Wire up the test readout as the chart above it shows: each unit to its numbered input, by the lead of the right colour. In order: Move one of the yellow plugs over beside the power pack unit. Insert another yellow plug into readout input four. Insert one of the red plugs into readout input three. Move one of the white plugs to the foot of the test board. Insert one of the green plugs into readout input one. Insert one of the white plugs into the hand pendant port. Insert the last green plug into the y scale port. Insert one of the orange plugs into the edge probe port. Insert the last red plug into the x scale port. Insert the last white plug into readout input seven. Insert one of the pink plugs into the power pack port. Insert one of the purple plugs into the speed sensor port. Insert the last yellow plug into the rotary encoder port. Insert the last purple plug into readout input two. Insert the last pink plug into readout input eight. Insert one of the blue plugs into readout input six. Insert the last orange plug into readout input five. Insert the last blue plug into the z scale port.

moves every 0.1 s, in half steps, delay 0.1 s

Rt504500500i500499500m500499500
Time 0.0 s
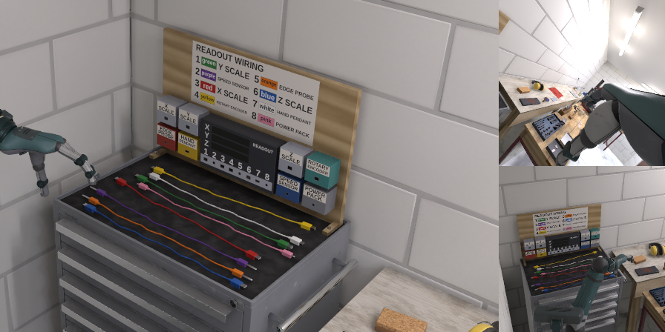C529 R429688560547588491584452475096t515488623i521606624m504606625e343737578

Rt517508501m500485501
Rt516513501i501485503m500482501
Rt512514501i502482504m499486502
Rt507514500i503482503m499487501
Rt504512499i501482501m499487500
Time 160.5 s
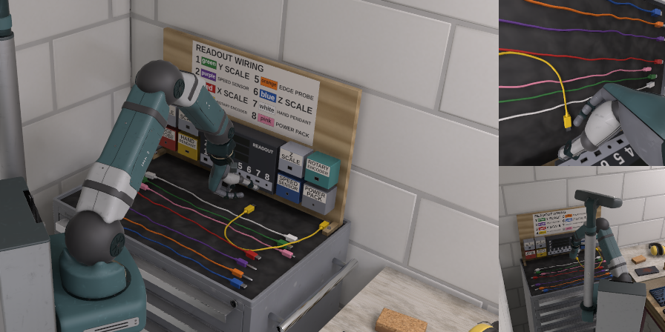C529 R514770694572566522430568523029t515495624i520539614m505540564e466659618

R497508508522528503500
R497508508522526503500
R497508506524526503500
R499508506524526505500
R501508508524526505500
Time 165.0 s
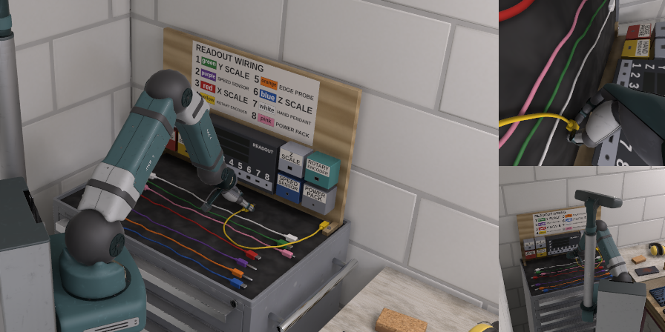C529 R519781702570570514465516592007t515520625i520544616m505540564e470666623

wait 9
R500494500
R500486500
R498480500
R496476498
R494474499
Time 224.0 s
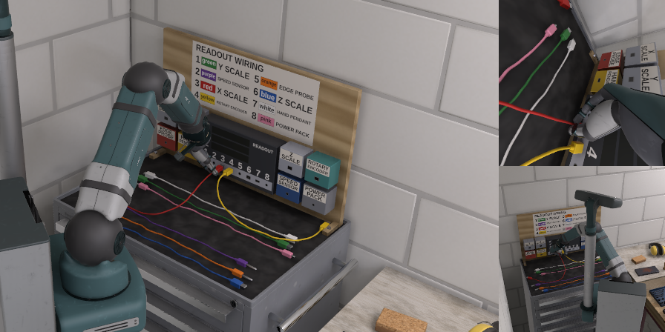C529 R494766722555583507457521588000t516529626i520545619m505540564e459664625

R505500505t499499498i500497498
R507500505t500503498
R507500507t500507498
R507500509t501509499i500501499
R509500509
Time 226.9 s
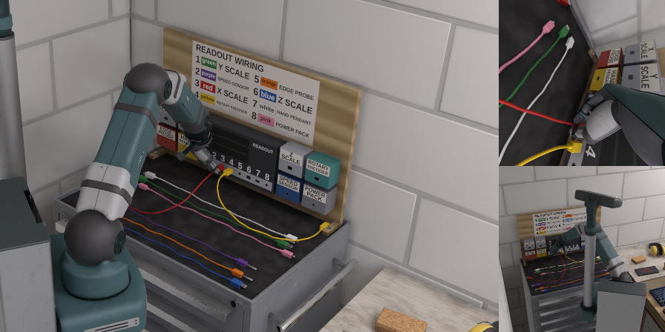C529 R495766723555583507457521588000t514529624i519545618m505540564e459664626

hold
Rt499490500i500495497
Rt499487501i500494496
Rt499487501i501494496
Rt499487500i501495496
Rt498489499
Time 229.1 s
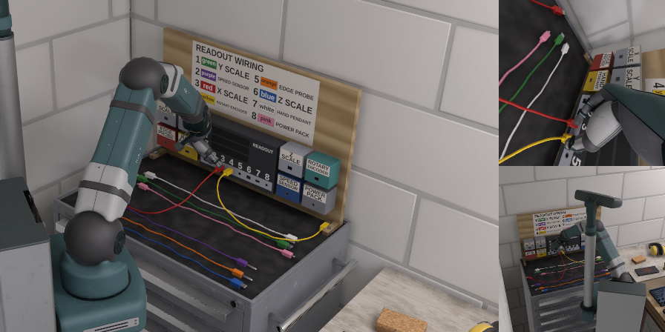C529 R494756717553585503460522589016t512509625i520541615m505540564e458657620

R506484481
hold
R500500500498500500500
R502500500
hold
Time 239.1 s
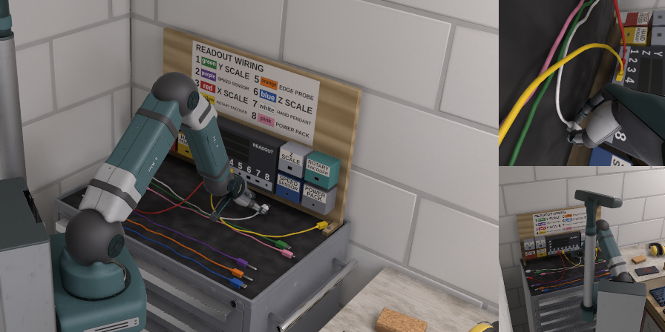C529 R528781698575563517471509595008t514519625i519544617m505540564e474667622

R500506500
hold
hold
hold
hold
hold
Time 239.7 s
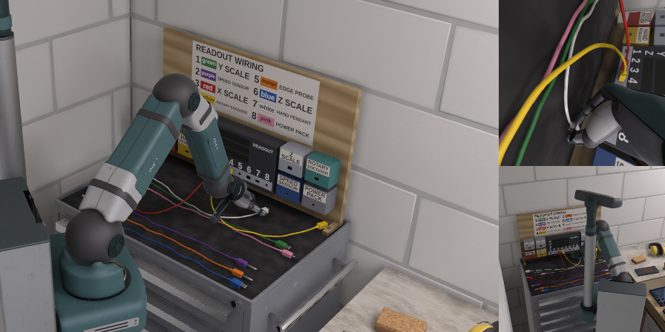C529 R528781698575563517471509595008t514519625i519544617m505540564e475668622

hold
R498494500
R496484500498500502500
R494472501
R492464503498498500500
R489466507498496498500
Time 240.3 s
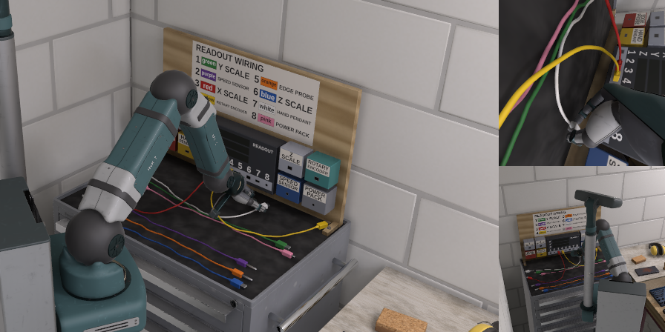C529 R526776698575564517470510595008t514519625i519544617m505540564e473664620

R486468512498494498500t500502500
R482472516498494498500
R480474518498492498500
R477478519499492496500
R477480521499492496500
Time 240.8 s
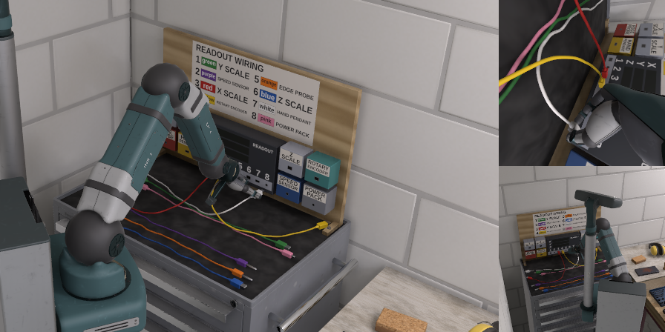C529 R521768703576562521464513592008t514519625i519544617m505540564e468660618

R480486518498492498500
R484492514498494498500
R491496509
hold
hold
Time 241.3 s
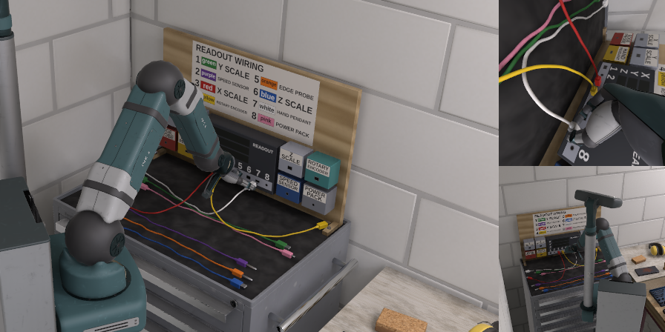C529 R518767706576561523461514591008t514519625i519544617m505540564e467659618

hold
Ri501494496
Ri501493496
Ri501493495
Ri499493495
Rt501503500
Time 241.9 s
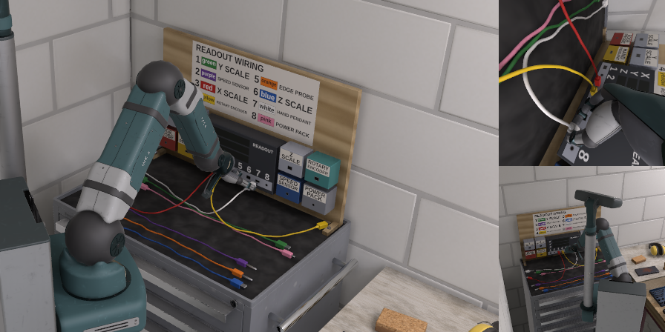C529 R518767706576561523461514591009t514517625i520540615m505540564e467659618

Ri500494495
hold
hold
hold
R502498502496502503500
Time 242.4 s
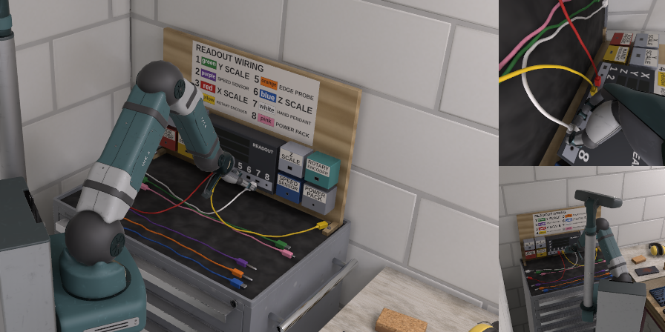C529 R518767706576561523461514591009t514515626i520539613m505540564e467659618

R501496506493502509500
R501496510491504509500
R501498508491502509500
R501498506495502505500
R501498504
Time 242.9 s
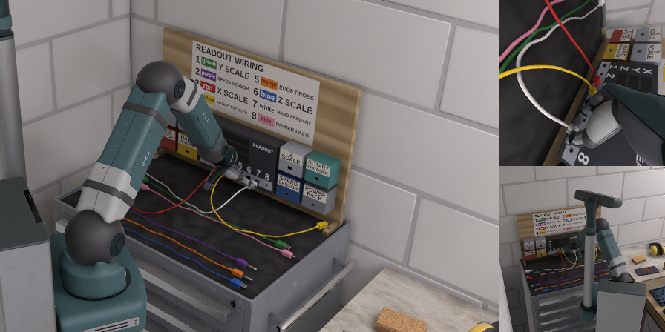C529 R518766707572568517462518591009t514515626i520539613m505540564e467660618

R503500504
R503500504
R504500500
R504500499
R504498499500500500500
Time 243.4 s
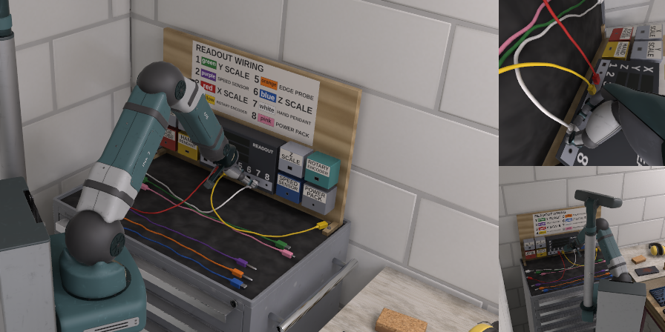C529 R519766708572568517462518591009t514515626i520538613m505540564e467660619

R504498499
R504498499
R504500500500500500500
R504500502
R505500505
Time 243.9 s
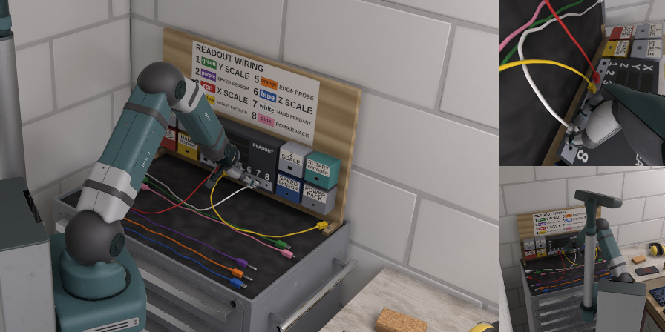C529 R520766708572568517462518591010t515514626i520538612m505540564e467660619

hold
hold
hold
R500500502
R498502500
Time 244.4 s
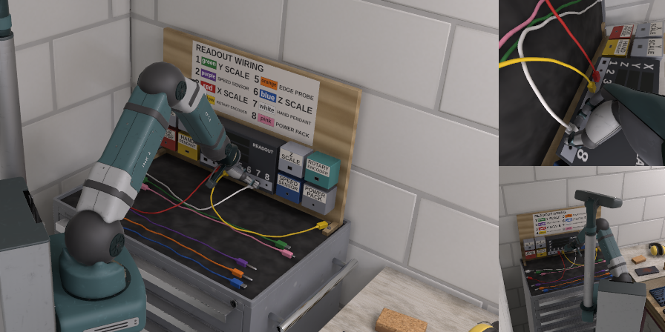C529 R520766708572568516462518591010t515513626i520538612m505540564e467660619

R496502498
R494500497500498500500
R492500499498496498500
R492502499497494496500
R494502499497492494500
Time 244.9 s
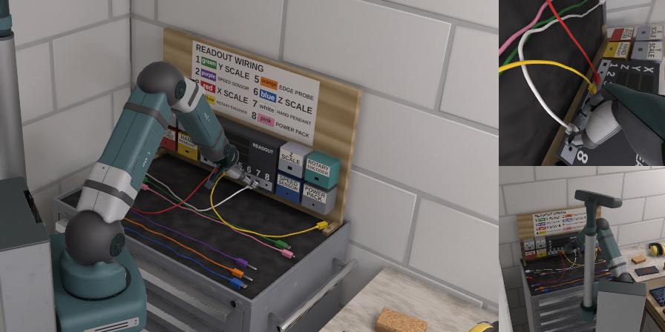C529 R519766708573566518460520589010t515514626i520538612m505540564e467660619

R494502501497492494500
hold
hold
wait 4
R502500500
R502498502
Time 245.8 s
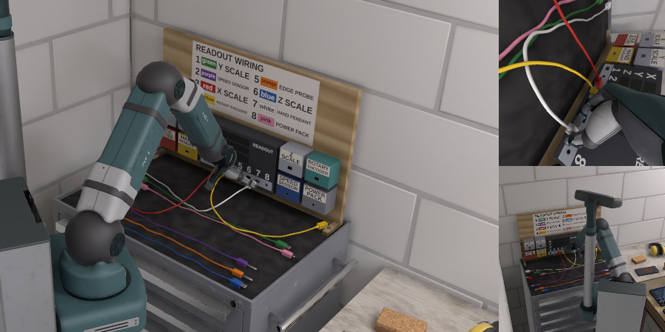C529 R518766708574565519458522588010t515514626i520538612m505540564e467660619

hold
R502500502
hold
hold
R502498502
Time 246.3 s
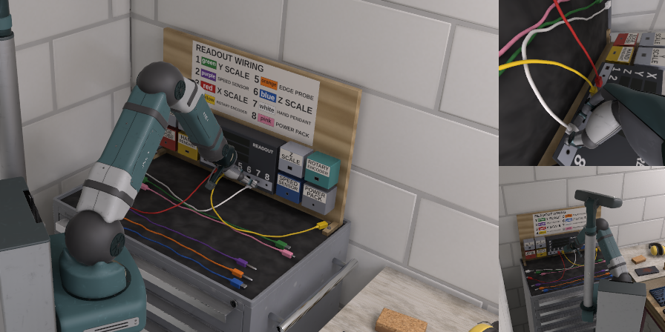C529 R519766708574565519458522588010t515514626i520538612m505540564e467660619

hold
R502500502
R502500502
R501500504
hold
R502500502
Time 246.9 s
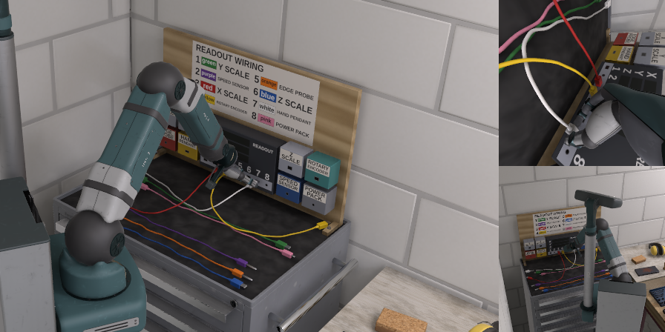C529 R519766709574565519458522588010t515514626i520537612m505540564e467661619

hold
hold
hold
hold
R502500502
hold
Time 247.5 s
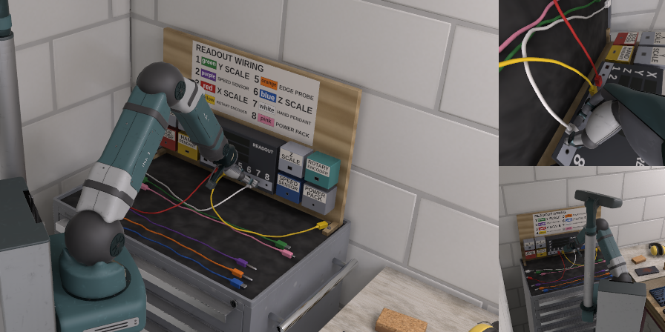C529 R519766709574565519458522588010t515513626i520537612m505540564e467661619

R504500502500500500500
hold
R504500502
R504500500
hold
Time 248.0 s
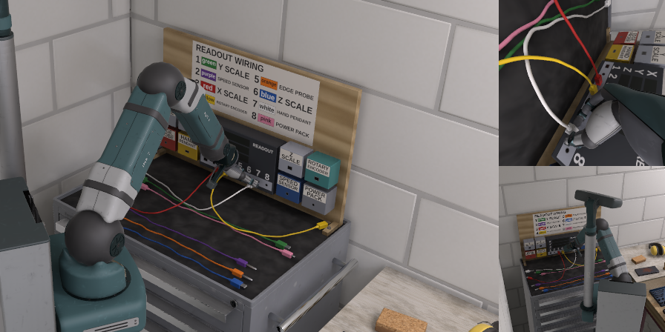C529 R520766709574565519458522588010t515513626i520537612m505540564e467661619

R504500502i500501500
Ri500502500
R504500502500500500500
R504500502t500505500i500501500
Ri500499500
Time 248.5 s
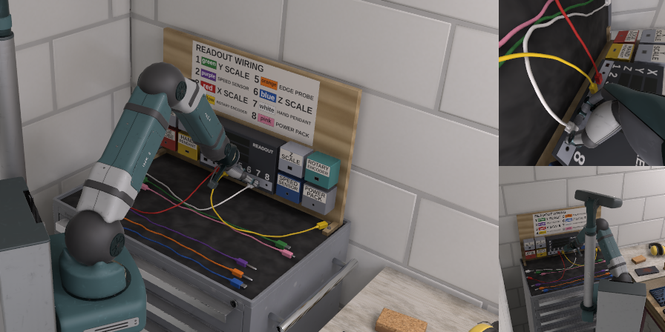C529 R521766709574565518458522588010t515515626i520540612m505540564e467661619

R501500504t499503500i500496499
hold
hold
Ri500498498
Rt499504500i500497497
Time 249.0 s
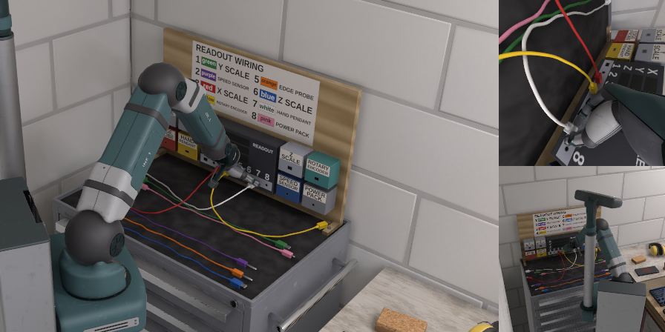C529 R521766709574565519458522588011t515514626i520539613m505540564e467661619

Rt499503500
Ri500496497
R500500500t500503500
R497502494
R493502489
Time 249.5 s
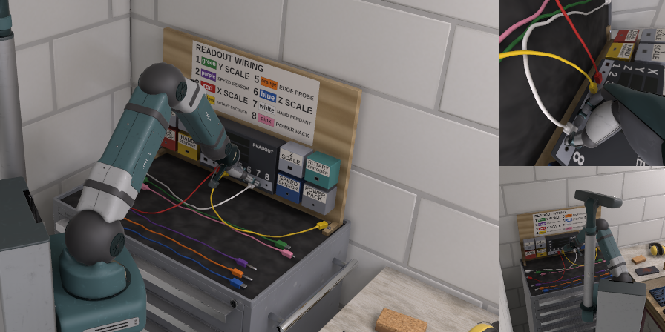C529 R520766709574565519458523588011t514513626i520537611m505540564e467661619

R492508487
R493514489502500498500
R495522493
R497526496504502500500
R498526498504502500500
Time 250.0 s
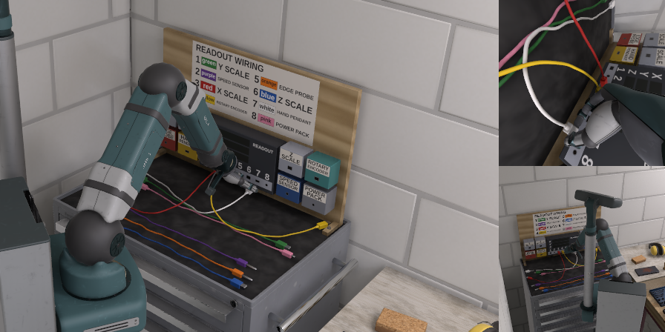C529 R519770707574564520459521589011t514513626i520537611m505540564e468662620

R500526498504502499500
R500526498504502499500
R500528498504502500500
R500528500504502500500
R500526500506502501500
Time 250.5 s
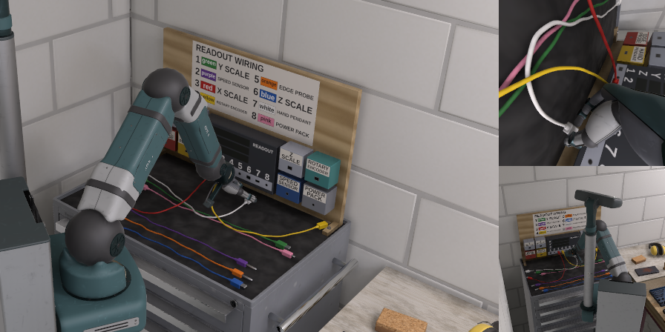C529 R519779707575563521460517590011t514513626i520537611m505540564e470666624

R500522500506502501500
R502514500
R502508500
hold
hold
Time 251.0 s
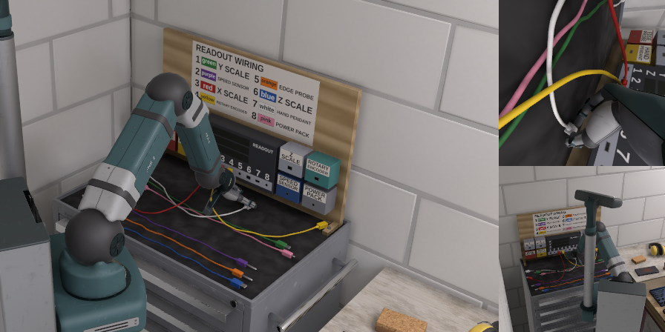C529 R519781707575563522461515591011t514513626i520537611m505540564e471669625

Rt500495499i500502502
Rt498486498
Ri500502502
Rt499491499i500502502
Rt501503500
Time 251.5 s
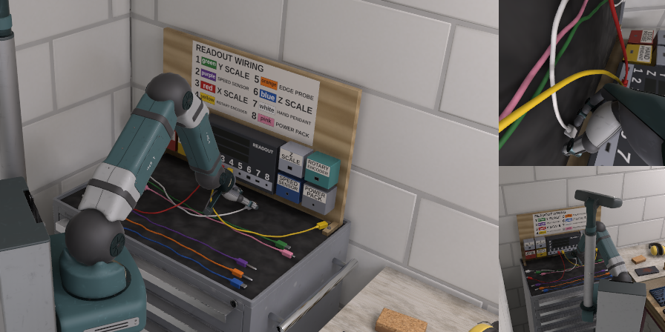C529 R519781707575563522461515591025t512500624i520540613m505540564e471669625

Rt501507500i500501502
Rt501508500i500501502
Rt501506500
Rt501504500
hold
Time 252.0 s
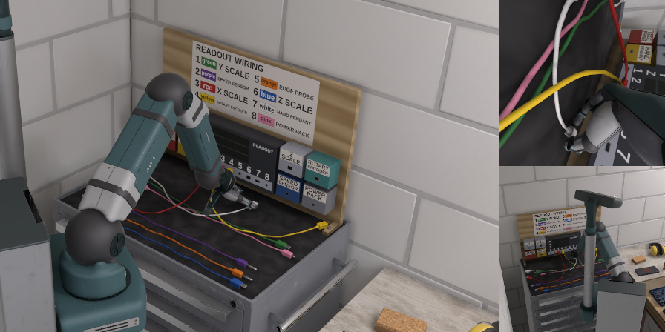C529 R519781707575563522461515591017t513509624i520541616m505540564e471669625

hold
hold
hold
R500500500502502502500
hold
R500500498503504504500
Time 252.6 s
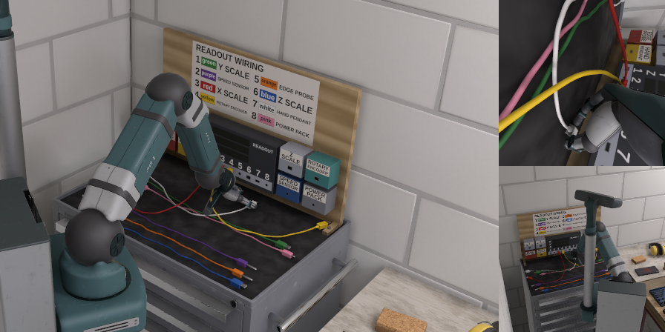C529 R519781707574563521462514591016t514510624i520541616m505540564e471669625

R500498496503506506500
R500498496503506506500
R500498498503506506500t500501500
R500500498503504504500
R500500498501504504500
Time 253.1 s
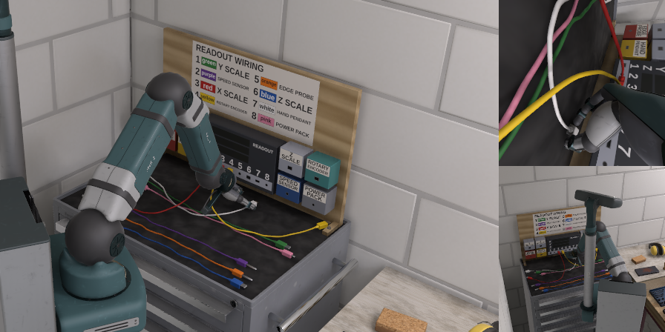C529 R519781706572567520466509594015t514510624i520541616m505540564e471668625

hold
hold
hold
Rt502513500
hold
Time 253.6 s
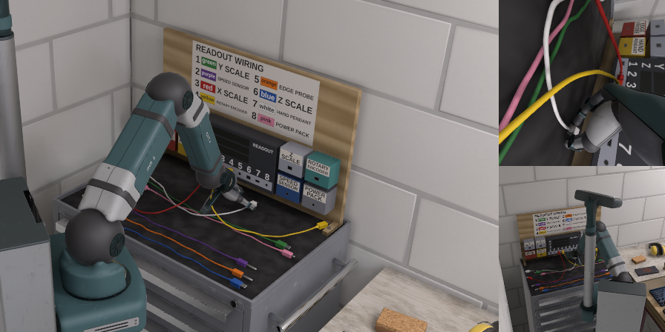C529 R519781706571568519467508594010t515515625i520541616m505540564e471668625

Rt502513500
Rt502517498
Rt503521497i500498498
Rt503521497i500495497
Rt504520497i499491494
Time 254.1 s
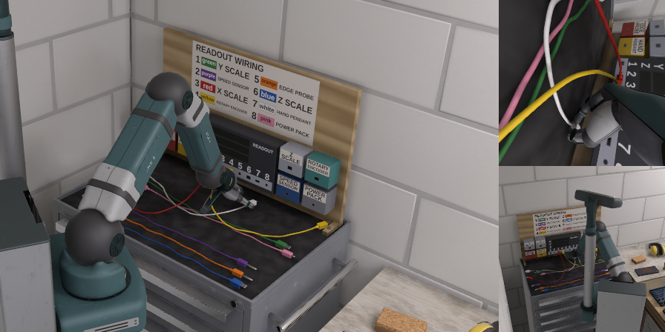C529 R519781706571568519467508594005t515523625i521546618m505540564e471668625

Ri498488492
Rt504516498i497488492
hold
hold
hold
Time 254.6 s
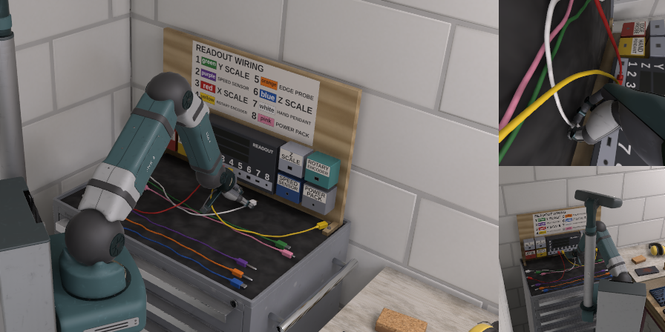C529 R519781706571568519467509594003t515524626i521544617m505540564e471668625

R499496496
R495488493
R493476493
R495466493
R499462496500498498500
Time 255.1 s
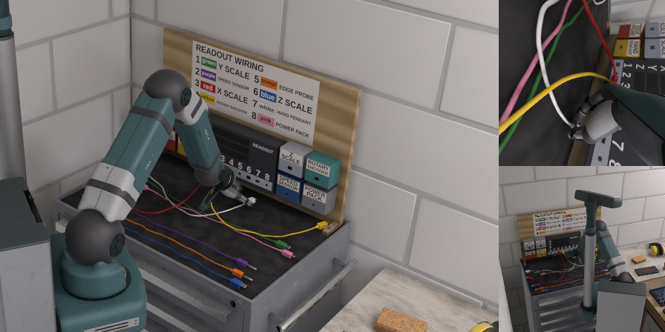C529 R518776704571567519466508594003t515524626i521544617m505540564e469665622

R500462500498498498500
R500464502497496496500
R500464504497494496500
R502470502497496496500
R502480502
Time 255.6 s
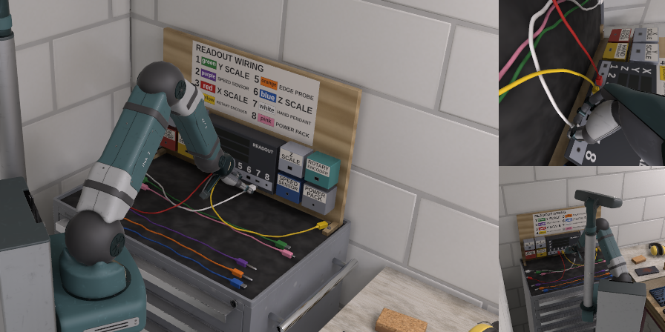C529 R518767705573565520463512592003t515524626i521544617m505540564e467659618

R502490500498498498500
R500496500
hold
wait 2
R502500502
R502498502
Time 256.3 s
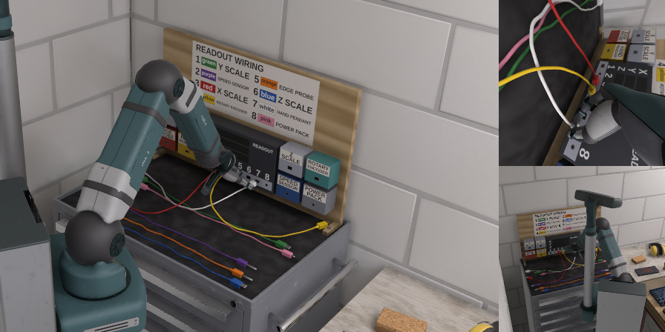C529 R518766705573565521463513592003t515524626i521544617m505540564e466659617

R502498502
R502498502
R502500502
R502500502
R500500502
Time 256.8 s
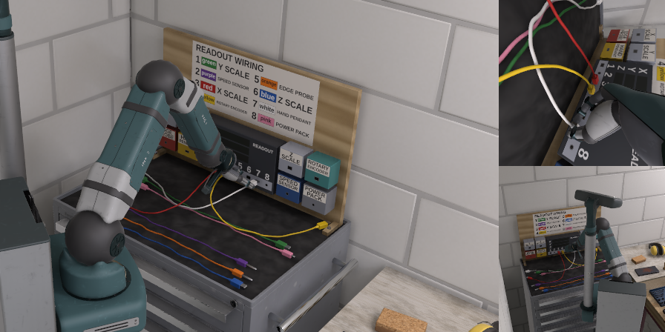C529 R518766706573565521463513592003t515524626i521544617m505540564e467659618

R500500502
R501500504
hold
hold
hold
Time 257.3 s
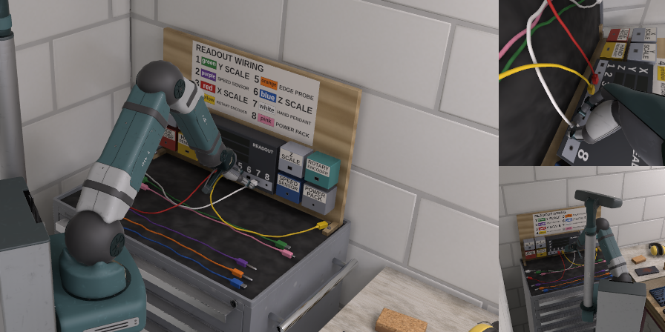C529 R519766707573565520463513592003t516524626i521544617m505540564e467659618

R501500504
R503500504
R503500504
R506498503
hold
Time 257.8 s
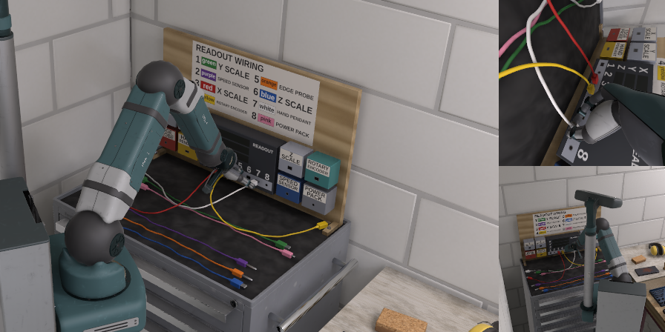C529 R519765707573565520463513592003t517523626i521544617m505540564e467659618

R506500503
R508500503
hold
R510500503
R512502501
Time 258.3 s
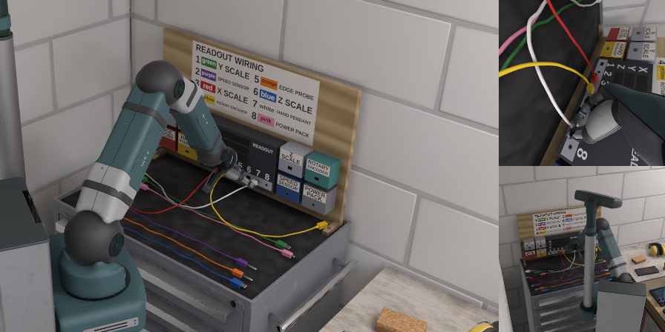C529 R519765707573565520463513592004t517523626i521544617m505540564e467659618

R512502503t499500498i499496499
R511502505500500500500t498497497i499494498
Rt498496496i499491497
R507502505t498501497i500490495
R503502504t500509498i499490494
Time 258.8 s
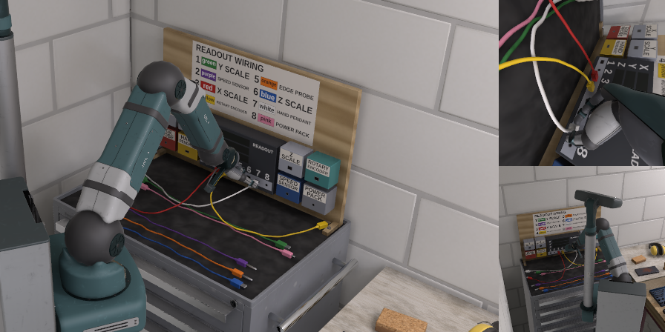C529 R521765707574565520463513592011t514514623i520540617m505540564e467660618

Rt502517499i499492493
hold
hold
hold
Rt502510501i500504502
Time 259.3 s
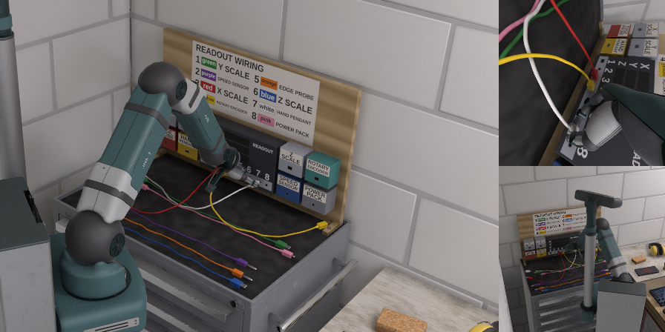C529 R521765708574565520463513592006t514519624i520539615m505540564e468660618

Rt502512501i500507503
Rt502512501i499508504
Rt502512500i499504502
Rt501506500i500497499
Rt499499500i500489495
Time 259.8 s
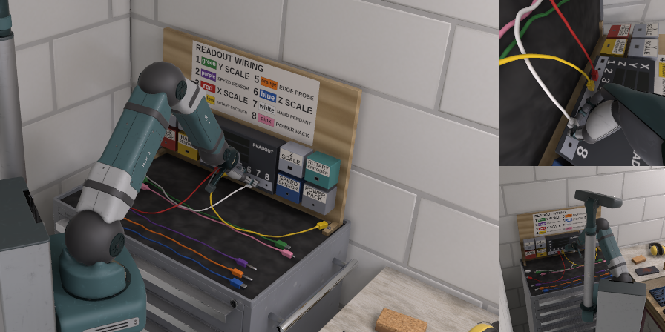C529 R521765708574565520463513592002t517528626i519549619m505540564e468660618

hold
hold
hold
hold
Rt501498499i499500499
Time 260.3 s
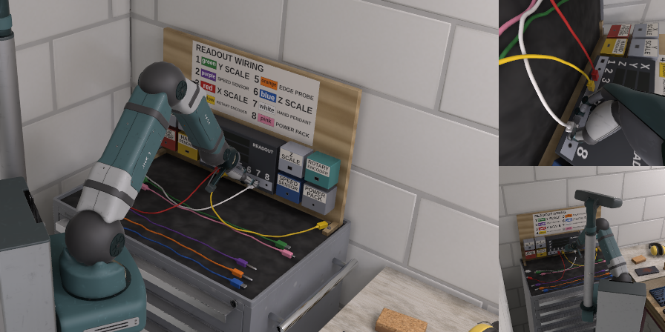C529 R521765708574565520463513592004t514522626i522541617m505540564e468660618

Rt502498499
Rt502498499
Rt502499498i499499499
Rt502501499
Rt501503499i499498498
